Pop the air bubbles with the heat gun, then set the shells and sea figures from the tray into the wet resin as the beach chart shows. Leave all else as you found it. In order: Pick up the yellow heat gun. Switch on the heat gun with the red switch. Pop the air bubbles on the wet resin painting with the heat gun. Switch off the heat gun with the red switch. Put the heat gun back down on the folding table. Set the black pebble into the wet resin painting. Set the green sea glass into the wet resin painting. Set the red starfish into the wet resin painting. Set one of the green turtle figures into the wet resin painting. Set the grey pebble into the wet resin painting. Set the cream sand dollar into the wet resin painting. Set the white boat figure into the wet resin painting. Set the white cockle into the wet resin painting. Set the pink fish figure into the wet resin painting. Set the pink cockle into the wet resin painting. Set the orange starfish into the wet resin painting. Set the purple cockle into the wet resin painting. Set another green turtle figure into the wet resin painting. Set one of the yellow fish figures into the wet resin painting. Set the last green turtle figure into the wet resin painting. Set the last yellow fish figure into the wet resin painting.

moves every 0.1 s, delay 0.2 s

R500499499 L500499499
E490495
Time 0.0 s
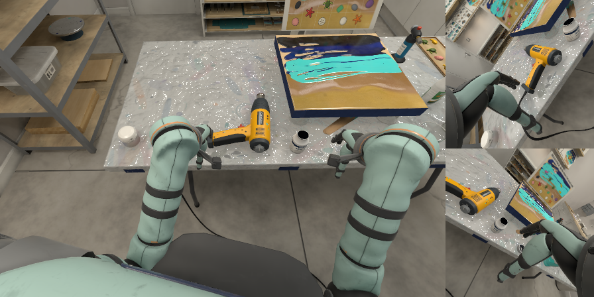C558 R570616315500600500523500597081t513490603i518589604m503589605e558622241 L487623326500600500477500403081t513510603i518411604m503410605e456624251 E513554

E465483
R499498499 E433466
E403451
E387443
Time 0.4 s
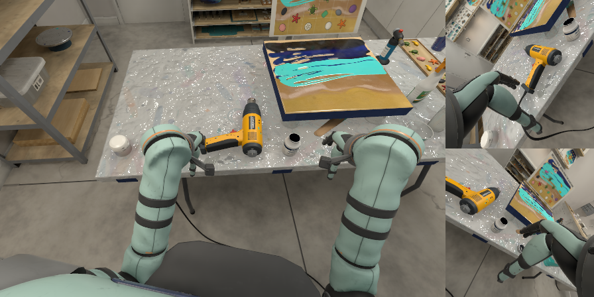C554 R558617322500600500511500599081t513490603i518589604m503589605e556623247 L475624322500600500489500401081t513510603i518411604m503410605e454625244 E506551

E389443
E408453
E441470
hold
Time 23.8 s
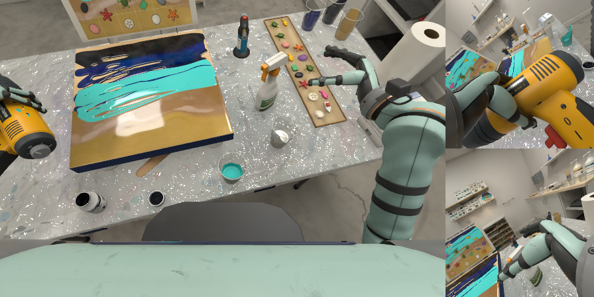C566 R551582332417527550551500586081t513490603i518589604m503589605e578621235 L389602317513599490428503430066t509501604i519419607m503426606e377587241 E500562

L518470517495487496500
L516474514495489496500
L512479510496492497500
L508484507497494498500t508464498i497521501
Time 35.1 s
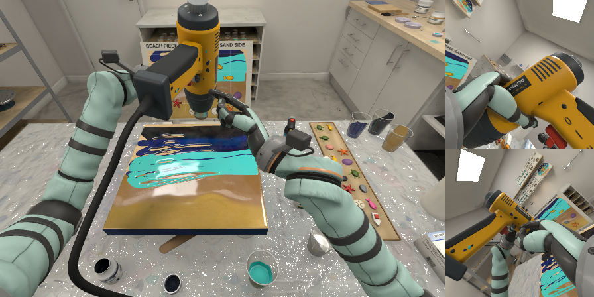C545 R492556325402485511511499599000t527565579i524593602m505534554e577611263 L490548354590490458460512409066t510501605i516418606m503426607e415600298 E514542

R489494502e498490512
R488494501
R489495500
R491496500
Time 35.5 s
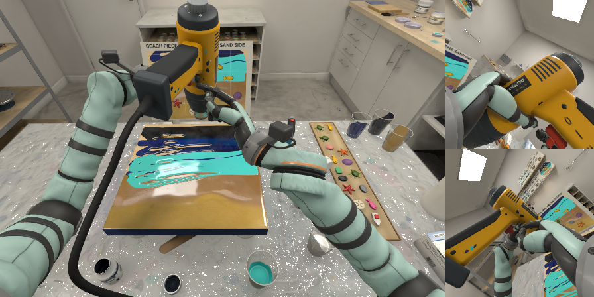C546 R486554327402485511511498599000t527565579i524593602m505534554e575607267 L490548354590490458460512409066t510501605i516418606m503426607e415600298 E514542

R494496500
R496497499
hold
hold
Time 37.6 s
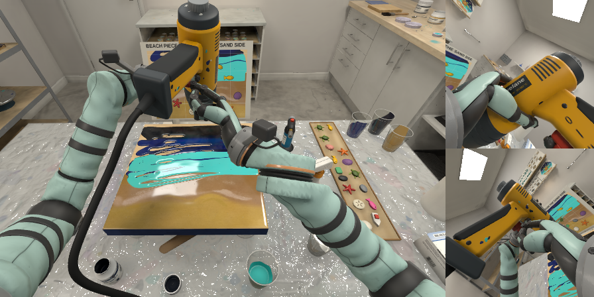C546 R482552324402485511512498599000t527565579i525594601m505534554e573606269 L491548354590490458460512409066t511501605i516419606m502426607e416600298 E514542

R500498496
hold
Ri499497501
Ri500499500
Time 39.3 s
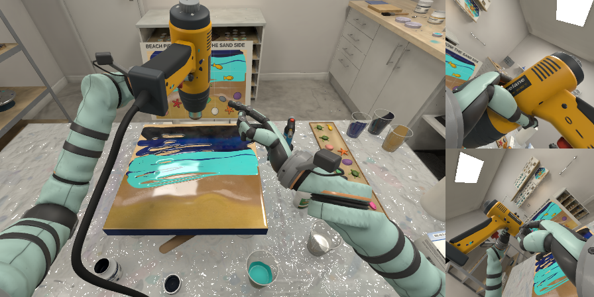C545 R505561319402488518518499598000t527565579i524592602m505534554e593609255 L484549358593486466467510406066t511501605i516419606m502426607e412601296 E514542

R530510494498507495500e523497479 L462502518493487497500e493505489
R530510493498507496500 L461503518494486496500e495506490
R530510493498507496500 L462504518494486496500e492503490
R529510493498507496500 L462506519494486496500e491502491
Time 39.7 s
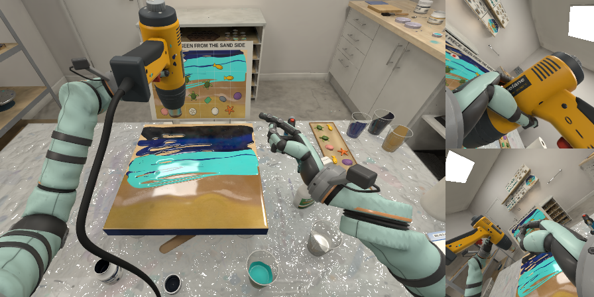C545 R517565318404495527527501596000t527565579i524592602m505534554e600609247 L469551366596480483484506402066t511501605i516419606m502426607e410603292 E514542

R528510494498507496500 L462507519495486496500e494502492
R529511495498507496500 L462509519496486496500e497503494
R529510496498507496500 L463511520498487497500e500503496
R529510495498508496500 L465514520498487498500e503503499
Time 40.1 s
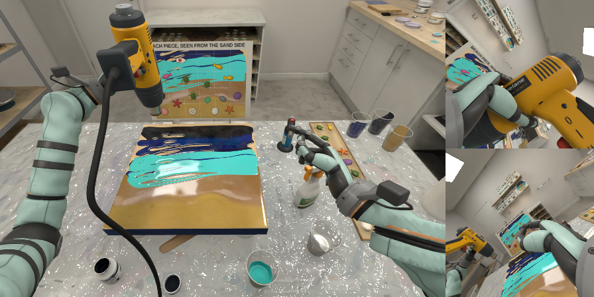C545 R531572316408503539539502592000t527565579i524592602m505534554e610607234 L449556377596473507507502400066t511501605i516419606m502426607e408606287 E514542

R530510495498508496500 L466516521499486498500e507504501
R530509495498507496500 L467518521500486498500e510503503
R529509495498507496500 L468519520501487498500e511502506
R529509494498508496500 L469518520501487499500t514464498m501516497
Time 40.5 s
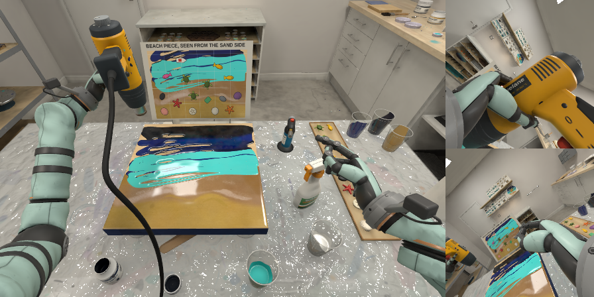C545 R544577315413510549549502587000t527565579i524592602m505534554e616604223 L433564388592470525527503404066t511501605i516419606m502426607e412608288 E514542

R529510494498508496500 L469519520501487499500
R529510495499507495500 L469519521501487498500
R529510495498507495500 L469520521501486498500
R529510495498508496500e505491480 L469519520501486499500
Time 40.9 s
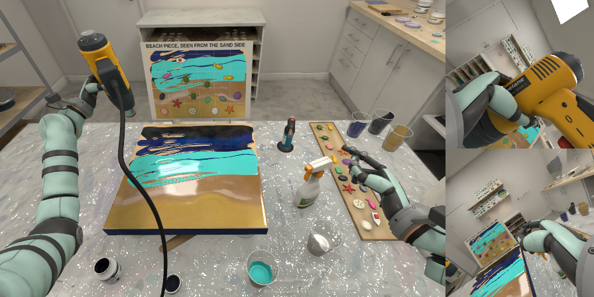C545 R557582313420518558559501581000t527565579i524592602m505534554e619600212 L418574398586467540544507411066t512501605i516419606m502426607e417607293 E514542

R526510495498507497500 L471517519501487499500t512464498
R523508495498506497500 L474514517501489498500
R519506496499505497500 L479511513500491498500
R514504497500504498500 L485506510499493499500t510464498
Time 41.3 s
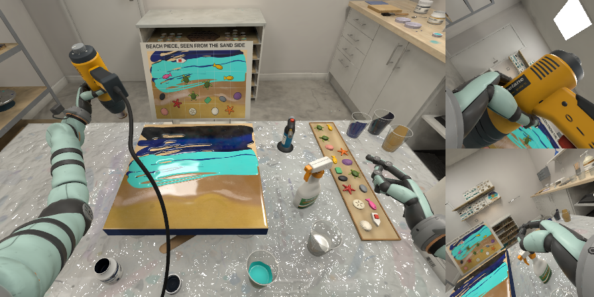C545 R569587312428524565567500574000t527565579i524592602m505534554e620597204 L404583406577463553560510420066t512501605i516419606m502426607e420600301 E514542

R508501497500503499500 L491502506499495500500
R504499497
R501499498500500500500
hold
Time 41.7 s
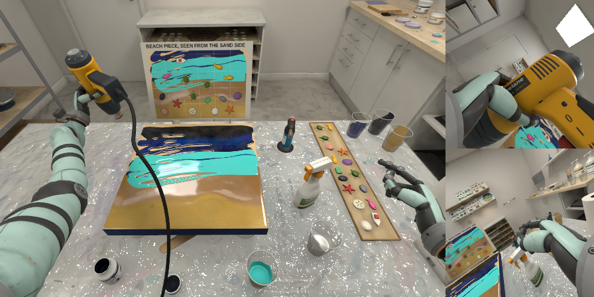C545 R573588311431526568570499571000t527565579i524592602m505534554e620596201 L399586410573463557565511425066t512501605i516419606m502426607e418594305 E514542

R501499498
Lt509464498i500519502 E509504
E532513
E564525
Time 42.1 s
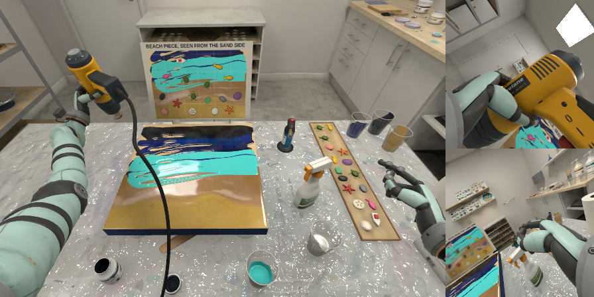C546 R574589311432526568570499571000t527565579i524592602m505534554e620596200 L401586410573463557564511424066t512501605i516419606m502426607e419594305 E514542

E592535
E605540
E597537
E571527
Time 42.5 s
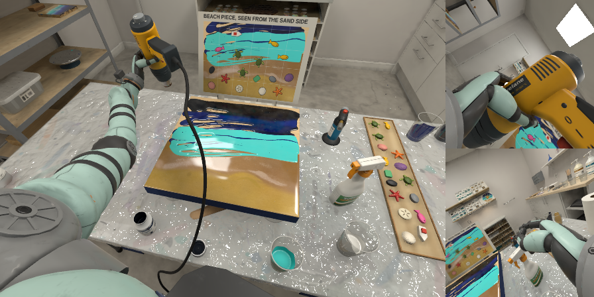C551 R594586289453526584587499549000t527565579i524592602m505534554e608594170 L455584432586463535541511409066t511501605i516419606m502426607e443592326 E530548

hold
hold
hold
hold
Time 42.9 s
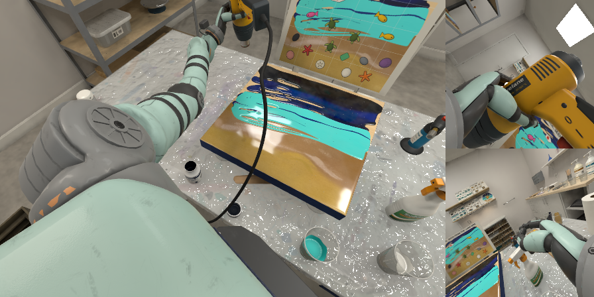C557 R607584260480526594598499521000t527565579i524592602m505534554e585592142 L517582438593463508512511401066t511501605i516419606m502426607e475590340 E547555

hold
hold
hold
L512500493498503499500
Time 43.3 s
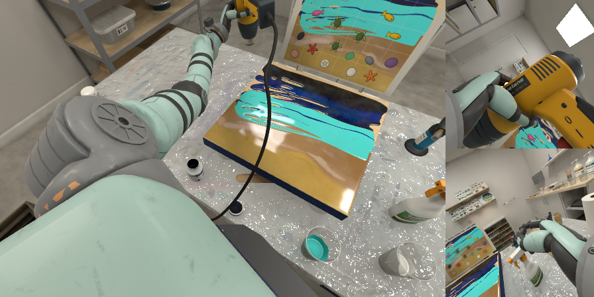C557 R607584259481526595598499520000t527565579i524592602m505534554e585592142 L519582438593463507511511401066t511501605i516419606m502426607e476590340 E548555

L524504487498505499500
L529502484498506500500
L530497483498506501500
L530495482498506501500t509464499i500519502
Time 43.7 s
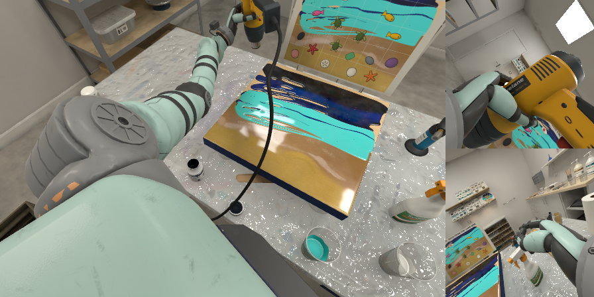C557 R607584259481526595598499520000t527565579i524592602m505534554e585592141 L527584433593463501505510401066t511501605i516419606m502426607e479591339 E548555

L530496482498506501500
L529497482498506501500
L527497482498506501500
L527498481499505501500
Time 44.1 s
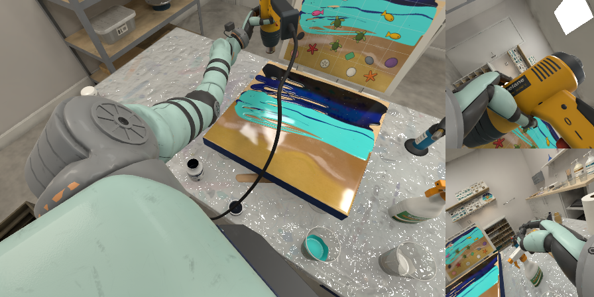C557 R607584259481526595598499520000t527565579i524592602m505534554e584592142 L539584427593464493496509400066t509501604i517419606m502426607e483594336 E548555

L526497480499504500500
L527497479499504500500t512464499
L528497478499504501500
L527496478499504501500
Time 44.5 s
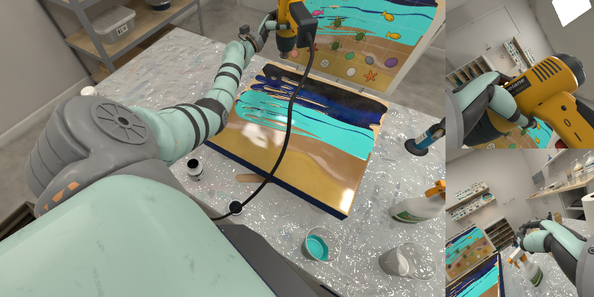C557 R607584259481526595598499520000t527565579i524592602m505534554e584592142 L553584417592465485487509401066t508501604i517419606m502426607e489597331 E548555

L526497479499504500500
L527497480499504500500t513464499
L527497480499504500500
L527497481500504500500
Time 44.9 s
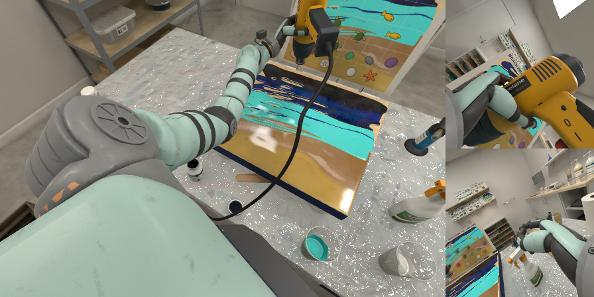C557 R607584259481526595598499520000t527565579i524592602m505534554e584592142 L563584409592466479481509402066t509501604i517419606m502426607e492598328 E548555

L527498481499504500500t514463498
L527496481499504500500
L526496481499504500500
L525497479500503500500
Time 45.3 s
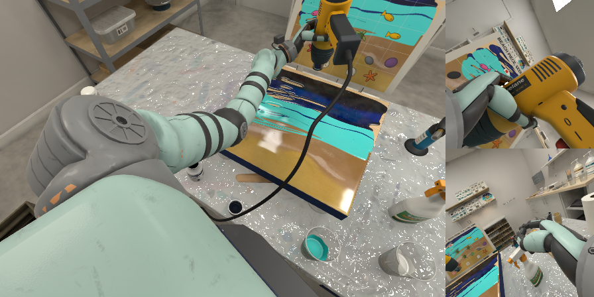C557 R607584259481526595598499520000t527565579i524592602m505534554e584592142 L577584399589466471473511404066t510501605i517419606m503426607e499597324 E548555

L524498477501501500500
L523498476501500499500
L522498475501500498500
L522498474501499498500
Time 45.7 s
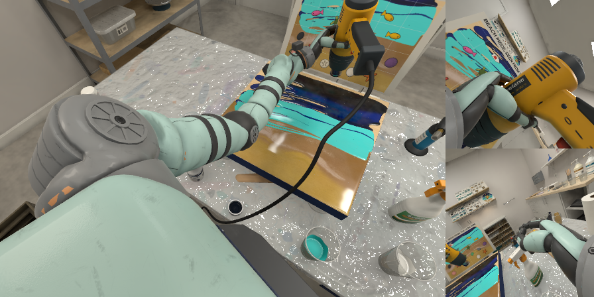C557 R607584259481526595598499520000t527565579i524592602m505534554e584592142 L587585391588466468471514405066t510501605i517419606m503426607e504596322 E548555

L522498475501499498500
L523499475502499498500
L523500476502499499500
L522499475501500499500
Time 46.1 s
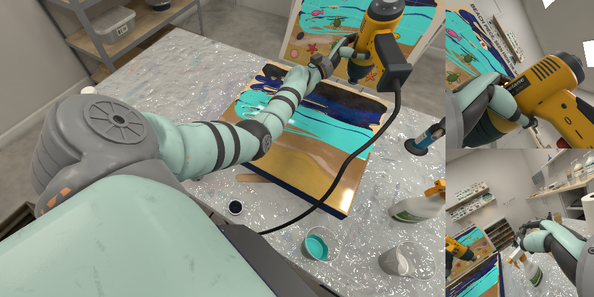C557 R607585259481526595598499520000t527565579i524592602m505534554e584592142 L598585379587463466472520406066t511501605i517419606m503426607e511595314 E548555

L522499475501500498500e509492498
L522498475502499498500
L521500476501499499500e510488502
L521499475501500499500e510487503
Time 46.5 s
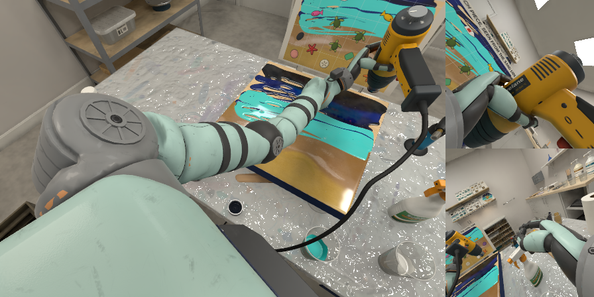C557 R607585259481526595598499520000t527565579i524592602m505534554e584592142 L607586369585462464472524407066t511501605i517419606m503426607e515593312 E548555

L518499475501502501500e511489499
L510496477499506503500e504506490
L501494479496510506500e494521485
L491493486495512507500e486526490
